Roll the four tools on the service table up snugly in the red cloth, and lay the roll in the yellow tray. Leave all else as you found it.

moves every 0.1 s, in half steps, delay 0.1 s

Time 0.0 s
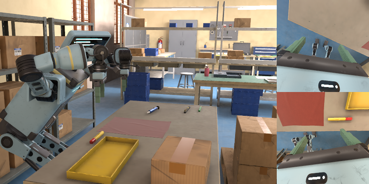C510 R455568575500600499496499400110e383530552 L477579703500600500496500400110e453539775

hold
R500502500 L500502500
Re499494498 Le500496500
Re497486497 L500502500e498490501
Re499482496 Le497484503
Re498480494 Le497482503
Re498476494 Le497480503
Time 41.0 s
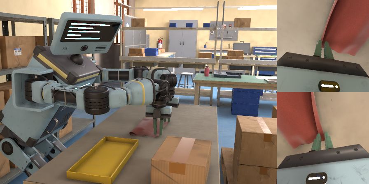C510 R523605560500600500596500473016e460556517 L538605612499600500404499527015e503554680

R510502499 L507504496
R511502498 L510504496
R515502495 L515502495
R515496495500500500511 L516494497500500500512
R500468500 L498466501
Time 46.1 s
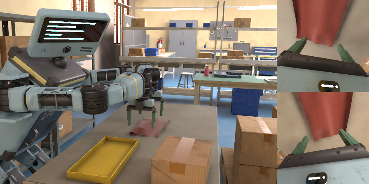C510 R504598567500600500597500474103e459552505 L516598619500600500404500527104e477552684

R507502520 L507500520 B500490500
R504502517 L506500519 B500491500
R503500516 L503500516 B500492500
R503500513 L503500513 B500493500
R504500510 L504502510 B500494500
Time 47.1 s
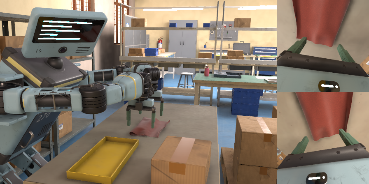C510 R504598567500600500596500474103e458552506 L516598618500600500404500527104e473552682

hold
L500500500
hold
hold
R499506498500500500496 L499506498500500500497
R498518494 L495518494
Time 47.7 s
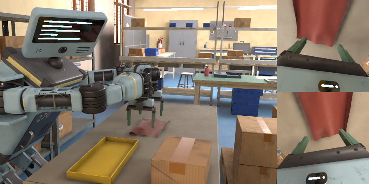C510 R504598567500600500596500474099e458552505 L516598618500600500404500527101e473552682

R498528491 L492530491
R499534493 L495536494
R499532498 L499532498
R500526500 L500526500
R500516500 L500516500
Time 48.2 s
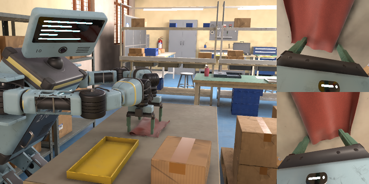C510 R503606565500600500596500474099e458557504 L515606617500600500404500527101e473556682

R500510500 L500510500
R497506500500500500480 L498506501500500500480
hold
R497506500500500503460 L496504501500500503460
R496504501 L496504501500500503473
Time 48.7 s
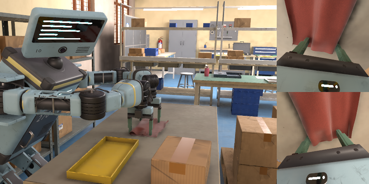C510 R503607565501600500596499474071e458557503 L515607617501600499404501527073e473556682

R494504502500500503490 L496504501501500502490
R494506502501500502490 L496504501501500502490
R496506501501500502490 L494504502500500503490
R496504501501500502490 L495506504500500503490
R496504501500500503490 L497506503501500502490
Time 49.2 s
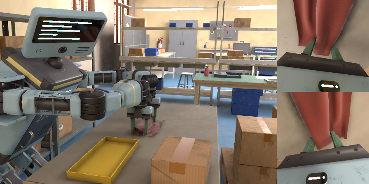C510 R502607566501600500596499474049e458557503 L514607617501600499404501527047e472556683

R496504501500500503490 L497504503501500502490
R496506501500500500490 L496504501501500502490
R496506501500500500490 L494504502501500502490
R497504500500500503490 L496504501501500502490
R497504500500500503490 L498504501500500503490
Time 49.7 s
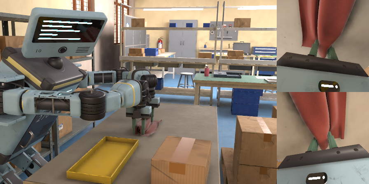C510 R501607566501600500597499474022e458558503 L513607617501600500404501527022e472556683

R500504500501500502490 L498504501500500503490
R500504500501500502490 L498504501501500502491
R500504500500500500494 L500504503501500502494
R499504498498500501495 L500504503501500502495
hold
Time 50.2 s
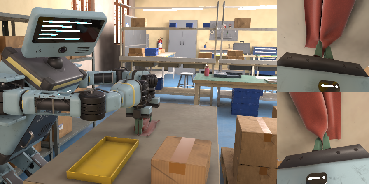C510 R501607566500600500597500474004e458558503 L513607617500600499404500527004e472556683

hold
R499480496 L497478500
R495452491 L495450494
R489426481 L488424484500500500490
R479416470 L481416472
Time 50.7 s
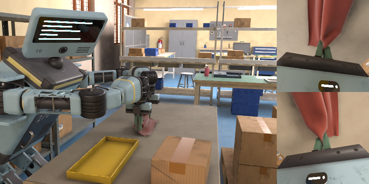C510 R500598564500600500597500474004e458553501 L512598616500600500404500527004e473553682

R469424455e490460448 L469424455
R459442440e484468429 L460442442
R451466428e476466415 L451466431e523476459
R446488422e470476407 L445486424e525484452
R444496419e466492408 L443496422e527490445
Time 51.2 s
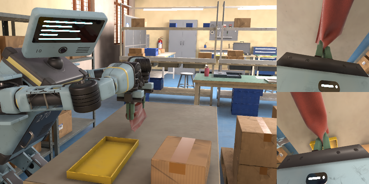C510 R490585550501600500597499474004e455546487 L502585602500600500404500527004e478547675

R442500418e461504412 L444500419e529490438
R442500418e455506414 L444502419e527488437
R444500419e452506420 L444502419
R444500419e447506424 L442502421
R444500419498502501500e442504426 L442500421
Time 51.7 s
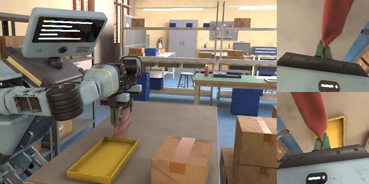C510 R474585527500600500597500474004e441546459 L486585578500600500404500527004e486544654

R444500419 L444500419
R444500419 L444500419
R444502419 L444502419500500500500
R444498419 L444502419
R444498419 L444502419
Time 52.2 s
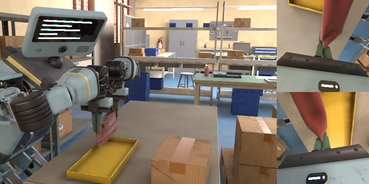C510 R458585505500600500596500473004e421548440 L471585557500600500404500527004e489541631

R444500419 L444500419e491488410
R445500421e400506452 L445500421e487486411
R444500419e394502460 L444502419500502500500e480488409
R444498419e390504468 L444500419
R449498425e395502477 L446500425
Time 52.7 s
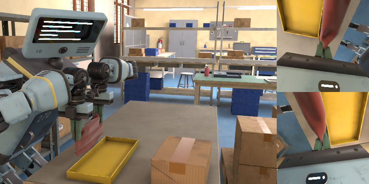C510 R443585483500600500596500473004e394550428 L456585535500600501404500528004e484538606

R468500454e434502488 L467502452
hold
L502502499
hold
hold
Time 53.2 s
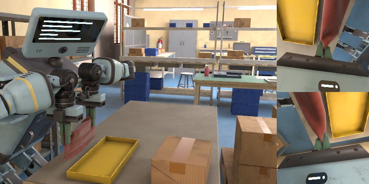C510 R439585478500600500596500473004e385550427 L451585529500600500404500528004e482538600

R499500498
hold
hold
hold
hold
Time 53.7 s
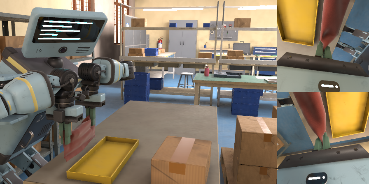C510 R439585477500600500596500473004e385550427 L451585529500600500404500528004e482538599

hold
hold
hold
hold
hold
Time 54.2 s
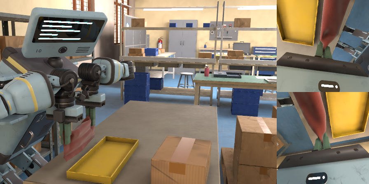C510 R439585477500600500596500473004e385550427 L451585529500600500404500528004e482538599

hold
R502530506500504500500 L510532505500504500500
R509558508500508500500 L521560506500506500500
R530554501 L541554499500504500500
R552532490 L559530489
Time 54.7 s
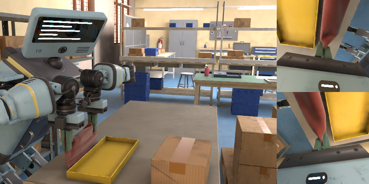C510 R440592478500600500595500470004e386552427 L454593530500600500405500531004e483542601

R565516483 L568516484
R569510482 L568510481
R564510482 L564510482
R557514483 L557516483e499508496
R546522486e525502507 L546522486e500510497
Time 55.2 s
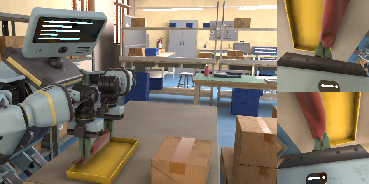C510 R459597474499600500595501470004e398556429 L473598525500600500405500531004e484547601

R541526489 L541524489e499510496
R536526490 L536526490
R532526491 L532526491
R525524492 L526524493
R519520494 L517520496
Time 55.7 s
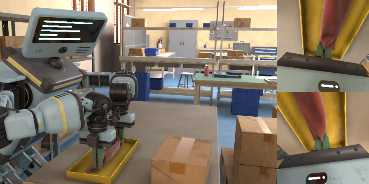C510 R468604471499600500595500470004e403558431 L482604522500600500405500531004e483550599

L509512498
hold
R500500500 L501500502500502500500
R502502499
L500500500500500500500
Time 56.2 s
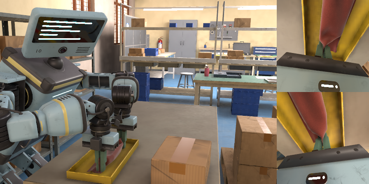C510 R469606471500600500595500470004e404558431 L484606522500600500405500531004e483551599

R500500500500500500532 L500500500500500500532
hold
R500498500 L502498499
R500496500 L502494499
R500492500 L500492500
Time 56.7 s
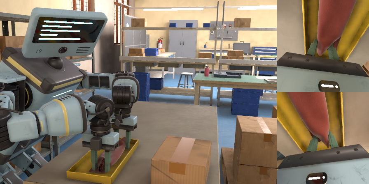C510 R469605471500600500595500470036e404558431 L484605522500600500405500531036e483551599

R500484500 L500484500
R500472500 L500472500
R500450500 L500450500
R499428498500500500529 L497430503500500500529e496458498
R491420492 L494420511
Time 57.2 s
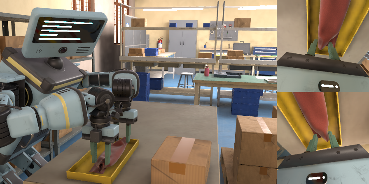C510 R469594471500600500595500470041e405555432 L484595522500600500405500531044e483545599

R481422484500500500540 L490422522500500500540
R472428479500502500540 L488428532500498500540
R469434476500502500540 L486434536500498500537
R478460484 L490460525
L497486508
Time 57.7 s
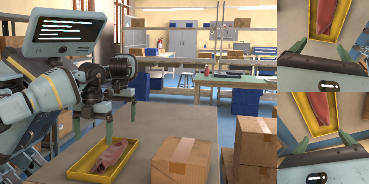C510 R463577466501600500595499469106e401549430 L481578529500600499405500531109e483537604

hold
hold
hold
hold
hold
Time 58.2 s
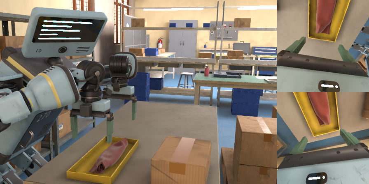C510 R463577466500600500595500469110e400549430 L480577529500600500405500531110e483537605

hold
hold
hold
hold
hold
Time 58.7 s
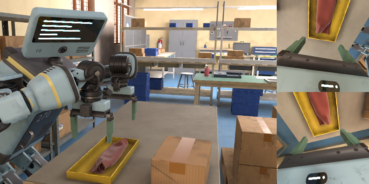C510 R463577466500600500595500469110e400549430 L481577529500600500405500531110e483537605

done
